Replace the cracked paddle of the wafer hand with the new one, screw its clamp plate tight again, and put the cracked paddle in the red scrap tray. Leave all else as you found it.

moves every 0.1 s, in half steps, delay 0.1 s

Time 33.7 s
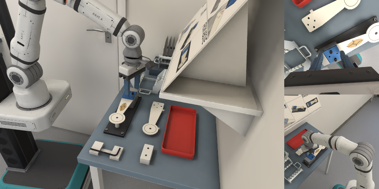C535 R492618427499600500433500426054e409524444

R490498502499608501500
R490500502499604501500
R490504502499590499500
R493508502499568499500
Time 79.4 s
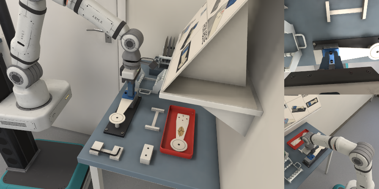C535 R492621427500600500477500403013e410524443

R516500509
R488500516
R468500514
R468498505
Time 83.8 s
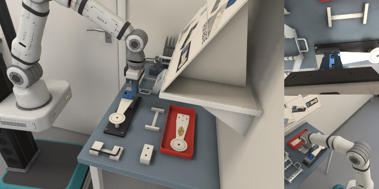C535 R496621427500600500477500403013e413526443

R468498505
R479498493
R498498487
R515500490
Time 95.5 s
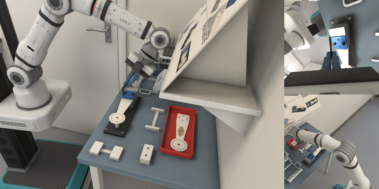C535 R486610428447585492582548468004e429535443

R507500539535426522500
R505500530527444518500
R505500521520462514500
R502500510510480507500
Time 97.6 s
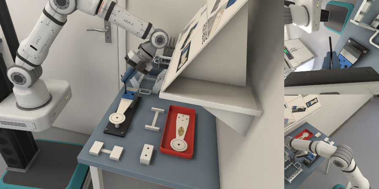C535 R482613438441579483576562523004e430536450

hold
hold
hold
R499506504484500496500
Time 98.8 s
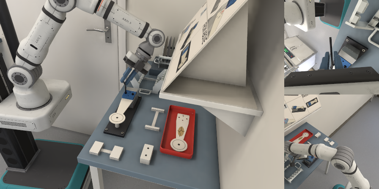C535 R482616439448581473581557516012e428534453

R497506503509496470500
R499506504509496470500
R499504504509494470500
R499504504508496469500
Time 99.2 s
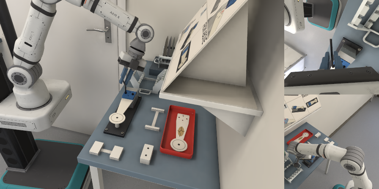C535 R481617440467592477590538521012e417528452

R502506504508496469500
R502504504509496470500
R502502504509494470500
R502500504509496470500
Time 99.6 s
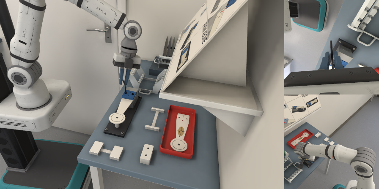C535 R481618441487598482595517526012e407522452

R502500507508496472500
R502498504505498480500
hold
hold
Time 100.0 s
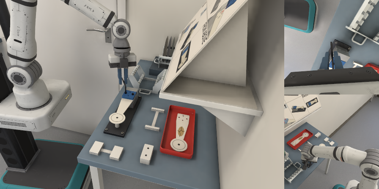C535 R482618442504599486596500528012e397519451

R500500500501500501487
hold
R500500500500500500500
hold
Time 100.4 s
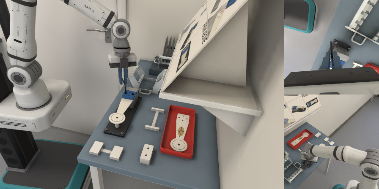C535 R482618442504599487596500528005e397519451

hold
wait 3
R507498501504514501500
R513494501510530504500
R518494501514540502500
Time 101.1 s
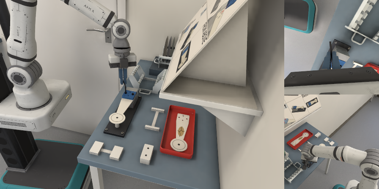C535 R482618442503599487597500525004e397519451

R518494501513540501500
R518494498513540498500
R520494497513540498500
R520496497507542498500
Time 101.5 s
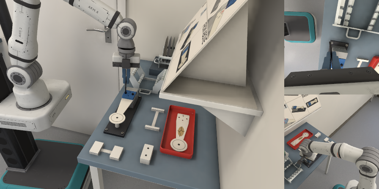C535 R485616442499600496600501498004e402521449

R520500497501542499500
R518500495499540499500
R518500492500540500500
R518500492500542500500
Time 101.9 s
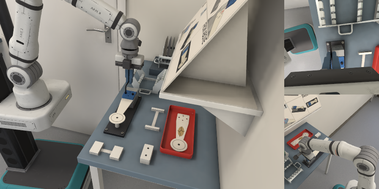C535 R489616441500600500596500471004e405522448

R518500490499542499500
R518500490499542499500
R517502488499542499500
R515502487497542500500
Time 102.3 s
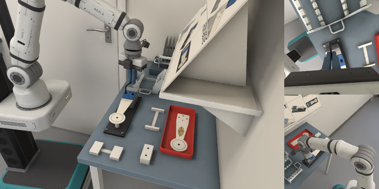C535 R492616440500600501584501446004e407523448

R515502487497542500500
R515502484497542500500
R514502483499542499500
R514502483499542499500
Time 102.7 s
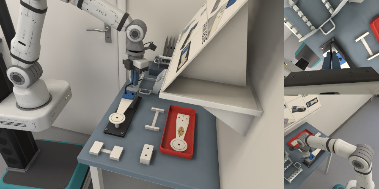C535 R495616438499600501566501425004e410524447

R512502481497544500500
R511502480497544500500
R509502479497544500500
R509502479499544499500
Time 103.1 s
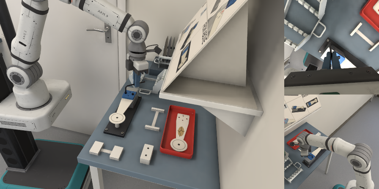C535 R496616435500600501546501411004e411525446

R508502477497544500500
R505502477497544500500
R504504476497544500500
R502504474499544501500
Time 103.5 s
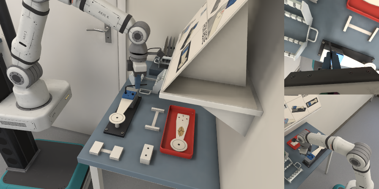C535 R498616432500600501517501401004e412525445

R502504474499544501500
R499504475497546500500
R498504473497546500500
R495504473497546500500
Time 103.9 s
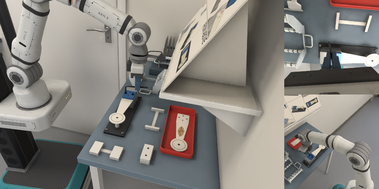C535 R498616429500600501489501401005e413526443

R494504472499544501500
R492504473499544501500
R491504472497546503500
R488504472497546503500
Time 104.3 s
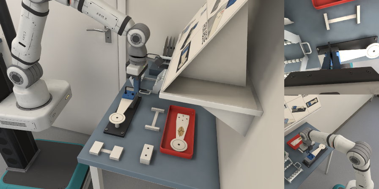C535 R498616426501600502463502407005e412525442

R485504472497546503500
R484504474497544503500
R481504474497544503500
R480504475497546503500
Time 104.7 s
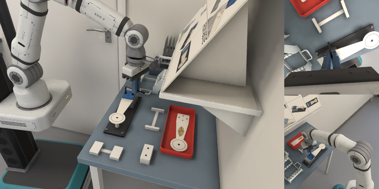C535 R496616423501600502441502419005e411525441

R477504475497546503500
R475504477497546503500
R473504477499546504500
R471504478499546504500
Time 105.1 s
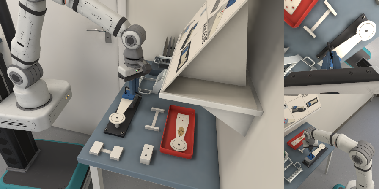C535 R494616420502600501419502441006e409524441

R470504480499546504500
R468504481497544506500
R468504484497542506500
R471504487497530506500
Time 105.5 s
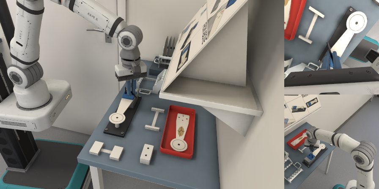C535 R492616418503600501406503466007e407523441

hold
hold
hold
R486504492499492504500
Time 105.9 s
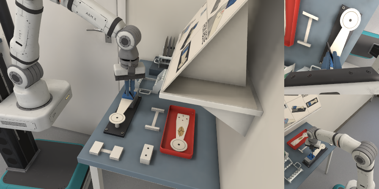C535 R491616418502600500403502477007e406523441

R491504495499478504500
R497504497499468504500
R503504500499466504500
R509504503500466503500
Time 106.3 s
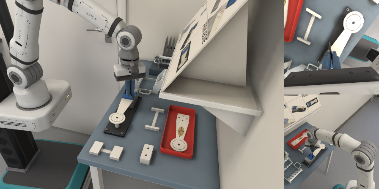C535 R491616418502600500407502463004e407523441

R510504504499468501500
R507502504499478501500
hold
hold
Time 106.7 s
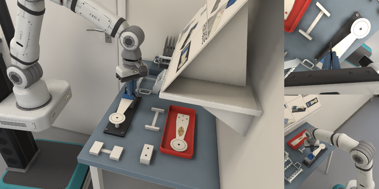C535 R492616418500600500416500445004e409524441

hold
R500492500
R501486501500494500500
R510484507501474499500
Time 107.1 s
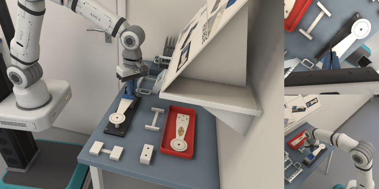C535 R493615419500600500417500444004e409524441

R520492516501452499500
R529496528500428500500
R532498536500410500500
R528498540500398500500
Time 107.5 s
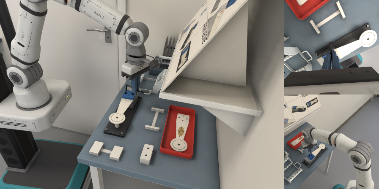C535 R497613422500600500444500417004e411525441

R522500543501396499500
R514500543501400499500
R507498542501408499500
R502498532500428500500
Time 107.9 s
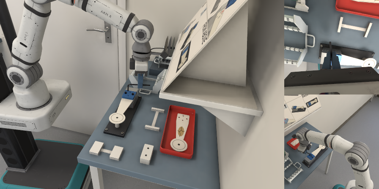C535 R501613431500600501510501401004e414526444

R501498523500450500500
R500500511500474500500
hold
hold
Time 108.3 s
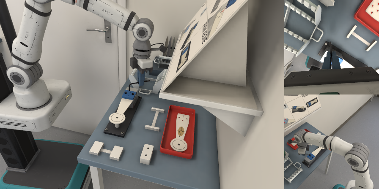C535 R501613435500600501540501408004e414526446

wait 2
R510500493
R519502485501500501500
R521506484
R517510488
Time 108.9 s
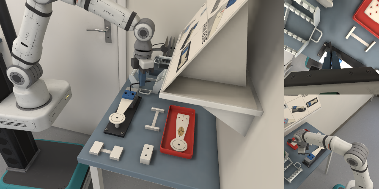C535 R503613434500600501540501408004e416527445

R508508494
R503506497
R500506500
R500506500
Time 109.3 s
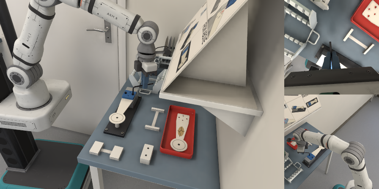C535 R505615432499600501540502408004e419529444

R500506500
hold
R500502500501502499500
hold
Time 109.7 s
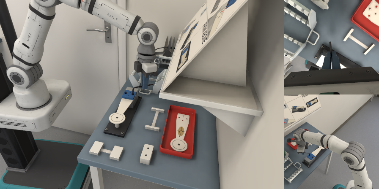C535 R505616432499600501540501408004e419529444

hold
R501502493500514500500
R504502487500530500500
R505502483500540500500
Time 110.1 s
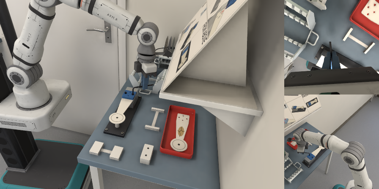C535 R505616432499600501534502406004e419529444

R504502482500542500500
R502500480500540500500
R501500482499540499500
R499500480499540499500
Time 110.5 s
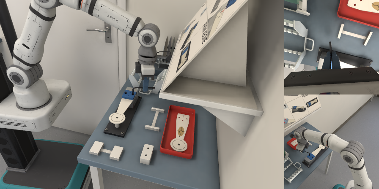C535 R506616428499600502507502400004e420529442

R499502480499542499500
R497502480500542500500
R497502480500540500500
R495502482500540500500
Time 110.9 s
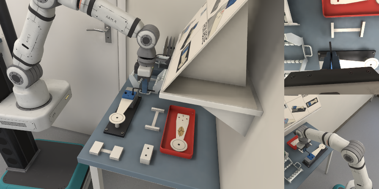C535 R506616425500600502479502402004e420529441

R494502480500542500500
R492502482499542501500
R491502480499542501500
R490502482499542501500
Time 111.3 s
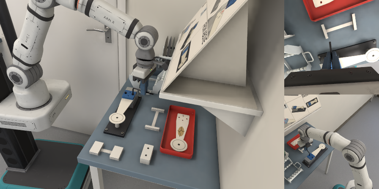C535 R505616421501600502453502412004e419529440

R490500482500542500500
R488500483499542501500
R485502483499544501500
R485502483499544501500
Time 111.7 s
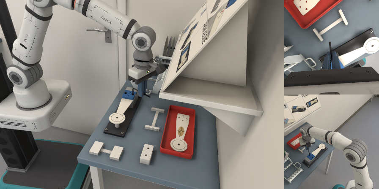C535 R503616419502600502431502428004e417528439

R484502485499544501500
R483502486499542501500
R483502486499544501500
R480502486499544501500
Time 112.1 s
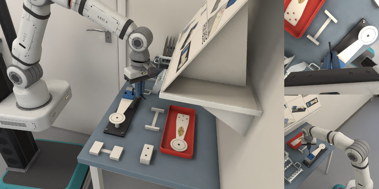C535 R500616417502600501414503449004e415527439

R478502488500544503500
R477502489500544503500
R479502491500546503500
R477502492500546503500
